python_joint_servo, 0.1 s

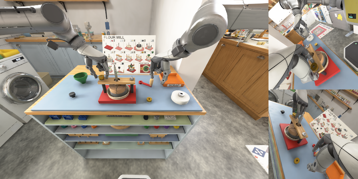R joints 114 74 -86 117 -81 57 -143, 499 -99 153, 0 0 -100, 82 57 0, 27, tips 14 20 134, 16 81 136, 7 47 80, -11 43 71. L joints 108 78 -84 114 139 -61 -38, 533 178 144, 1 0 -100, 1 100 0, 21, tips 14 -24 134, 16 -77 135, 7 -47 80, -11 -44 71. Torso joints 551. Camera 140 2 381, 77 1 -63, 2 -100 0
right.servo_j([1.991, 1.285, -1.507, 2.045, -1.406, 1.001, -2.504])
right.gripper.move(0.027)
right.move_thumb(0.014, 0.020, 0.134)
right.move_index(0.016, 0.081, 0.136)
right.move_middle(0.007, 0.047, 0.080)
right.move_ring(-0.011, 0.043, 0.071)
left.servo_j([1.891, 1.368, -1.461, 1.990, 2.418, -1.069, -0.671])
left.gripper.move(0.021)
left.move_thumb(0.014, -0.024, 0.134)
left.move_index(0.016, -0.077, 0.135)
left.move_middle(0.007, -0.047, 0.080)
left.move_ring(-0.011, -0.044, 0.071)
torso.move(0.551)

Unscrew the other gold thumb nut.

right.servo_j([1.990, 1.285, -1.507, 2.046, -1.406, 1.000, -2.503])
right.gripper.move(0.028)
right.move_middle(0.007, 0.047, 0.079)
left.servo_j([1.813, 1.260, -1.361, 1.823, 2.547, -1.330, -1.038])
left.gripper.move(0.022)
left.move_thumb(0.015, -0.024, 0.134)
left.move_middle(0.007, -0.047, 0.081)
left.move_ring(-0.011, -0.044, 0.072)
